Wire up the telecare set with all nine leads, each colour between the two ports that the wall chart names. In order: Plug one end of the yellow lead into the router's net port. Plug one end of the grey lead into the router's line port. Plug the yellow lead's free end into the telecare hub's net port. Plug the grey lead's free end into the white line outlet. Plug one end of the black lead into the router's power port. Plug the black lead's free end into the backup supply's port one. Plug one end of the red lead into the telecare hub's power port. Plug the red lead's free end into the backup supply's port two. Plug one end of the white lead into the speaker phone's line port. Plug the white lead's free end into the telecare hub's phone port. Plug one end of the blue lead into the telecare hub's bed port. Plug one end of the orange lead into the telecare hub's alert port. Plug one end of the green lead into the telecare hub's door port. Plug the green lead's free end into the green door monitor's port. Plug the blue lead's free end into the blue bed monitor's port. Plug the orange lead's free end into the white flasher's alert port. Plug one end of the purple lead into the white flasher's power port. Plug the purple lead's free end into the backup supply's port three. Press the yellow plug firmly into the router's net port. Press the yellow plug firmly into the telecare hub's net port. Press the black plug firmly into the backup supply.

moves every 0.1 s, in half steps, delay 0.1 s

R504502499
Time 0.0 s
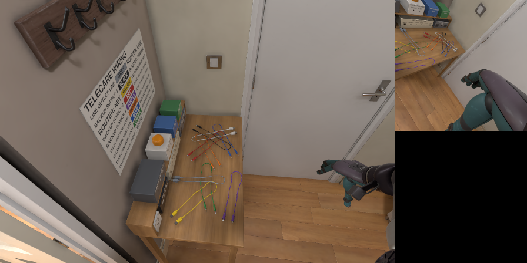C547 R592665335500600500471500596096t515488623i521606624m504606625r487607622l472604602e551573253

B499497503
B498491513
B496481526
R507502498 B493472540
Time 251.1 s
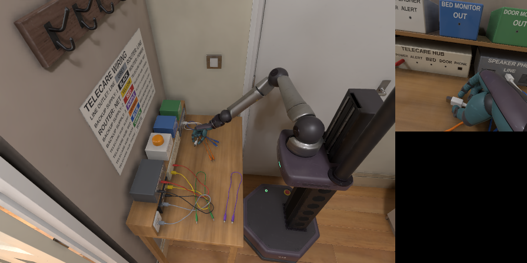C547 R477760467464581454408477531009t516531624i515565625m507544574r490540566l479539559e589671494

Rt499504500i500496500
Rt499504500i500496500
Rt498503500i500496500
Rt498499500i500498500
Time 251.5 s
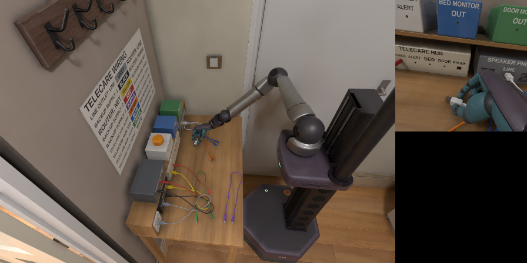C547 R477760468465581454408478532003t517534624i516560625m507543574r490540566l479539559e588670494

Rt499504498i501496498r500501499
Rt499510497i501491497m500500497r500500497l500500498
Rt500514495i502487495
Rt500513496i502488496m500500497r500500497l501500497
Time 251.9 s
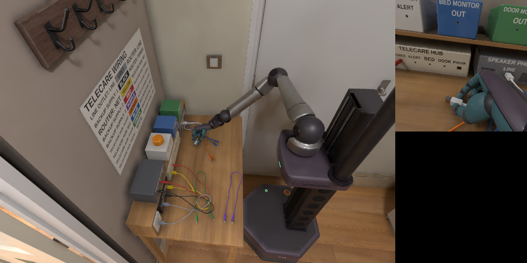C547 R477760468465581454408478532001t517535624i516559625m507543572r491540564l479539558e588670494

Rt500510497i502490497m500500497r500500497
Rt499506498i501494498m500500497l501501497
Rt499504499i500496499m500500497r500500497
Rm500500497l500500498
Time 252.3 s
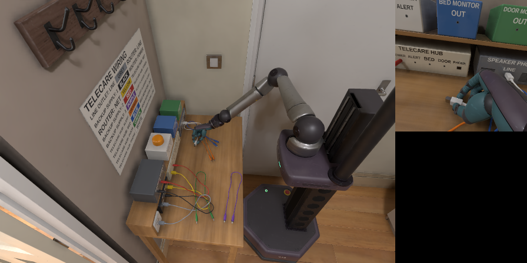C547 R477760468465581454408478532001t517535624i516559625m507544569r491540561l479540555e588671494

Rm500500497r499501498l500501498
R501492499500502500500t499506498i501494498
R500478497500504500500i501493498m500501498r499501499l500501499
R498470493499510496500t500506498r500501499l500501499
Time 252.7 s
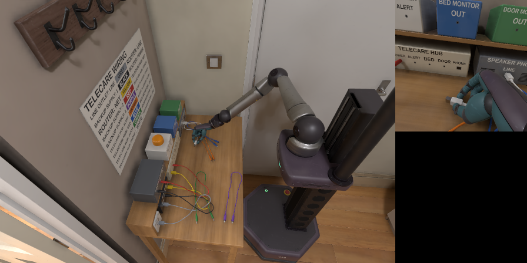C547 R476760468464582454408478533001t516535624i516559625m507544566r490541559l479541553e589671494

R500468494496520487500e591630504
R500470497493528482500
R499470504490536476500t501507498m500500499r500501499
R494476506484542471500
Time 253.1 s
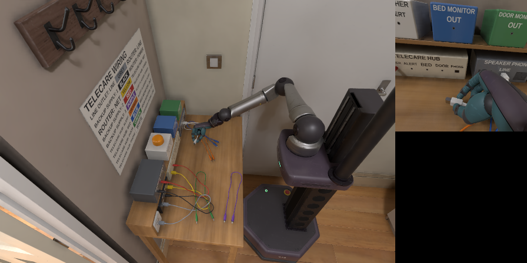C547 R476755467465583456411486543002t516535624i516559625m507545564r490541558l479542552e601687495

R494482503480546466500e479524496
R494486500474548464500t502507498e465504499
R494488500470548465500t502509498i501492498r500501499l500500499e456494499
R494490500468546467500t502510497i502491497e458484501
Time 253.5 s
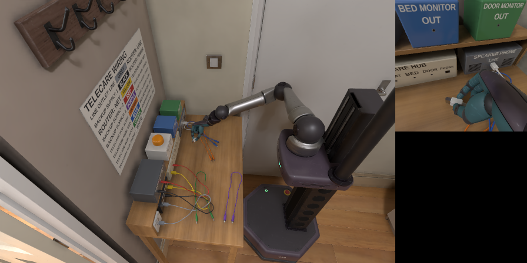C547 R475753468469583453425509566002t516535624i516559625m507545564r490542557l479542552e600693494

R494494500465546470500t501508498i501492498m500500499e459486499
R493496499464544471500t501506498i501494498
R493498499461544474500
R493498502460544475500e469506495
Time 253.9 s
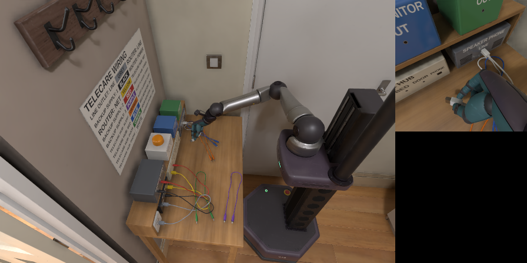C547 R474752468470578445448536578002t516535624i516559625m507545563r490543556l478542551e593692494

R494500500457544478500t501507498m499500501
R496502501454544481500
R494502500454542484500
R494504500452542487500
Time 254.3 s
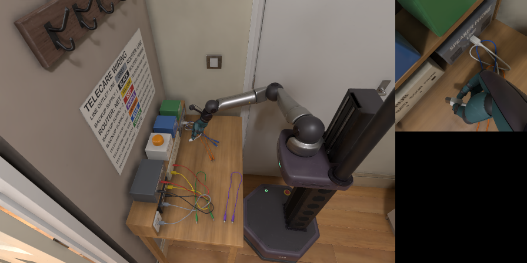C547 R473752468463566435475560576002t516535624i516559625m506545564r490543556l478542551e588693493

R492506500452540490500
R492508500449540492500
R492510500449540495500e507554487
R489510500448538500500
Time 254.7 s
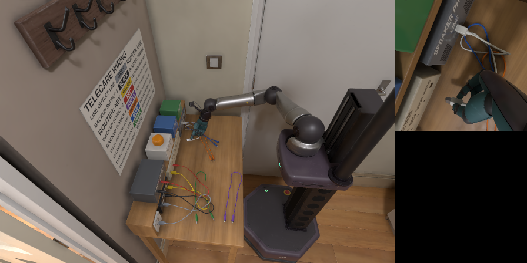C547 R471752467451549428495581559002t516535624i516559625m506545564r490543556l478542551e588698492

R484512502446532501500t499507498i501493498
R476516502443524504500
R469516501452514504500e478538482
R465516502469506503500e466514489
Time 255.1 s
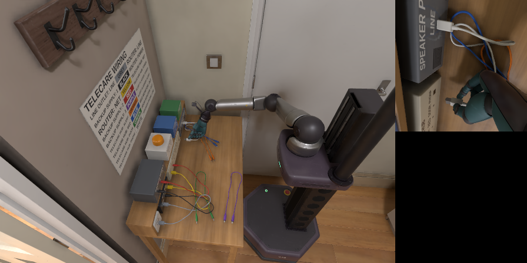C547 R467754468437525426503595530001t515535624i516559625m506545564r490543556l478542551e589709489

R469508503
hold
hold
hold
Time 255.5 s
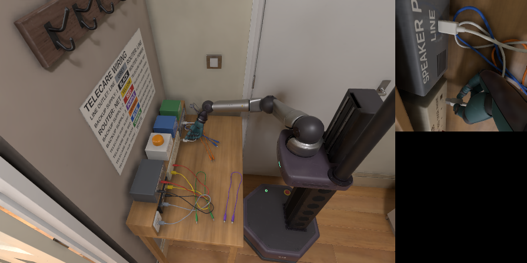C547 R462755468436518425502598521001t515535624i516559625m506545564r490543556l478542551e584710488

hold
R497500497493504493500
R493500499487506485500
R490500499481508479500
R490500502481508479500
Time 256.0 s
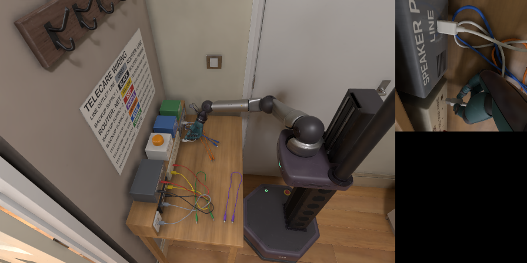C547 R461756468435517426506598518001t515535624i516559625m506545564r490543556l478542551e582710487

R493500499487506485500
hold
hold
hold
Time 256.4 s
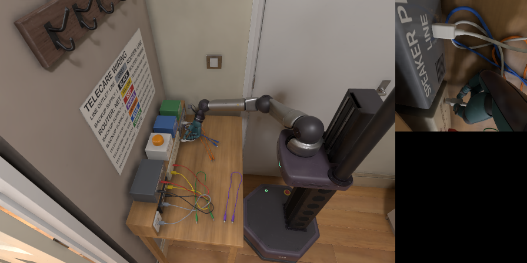C547 R460756468434517427516598509001t515535624i516559625m506545564r490543556l478542551e578708487

R500498500
R497498500
R494498500
R493498499
R493498499
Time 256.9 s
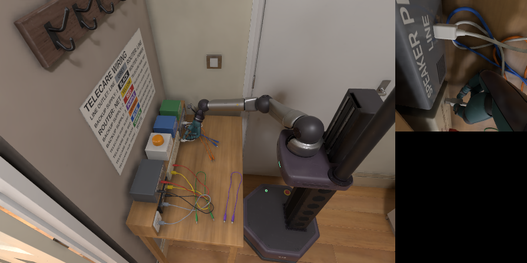C547 R459756469434518427516598509001t515535624i516559625m506545564r490543556l478542551e577708487

R493498499
hold
hold
Rt502508498i501491497
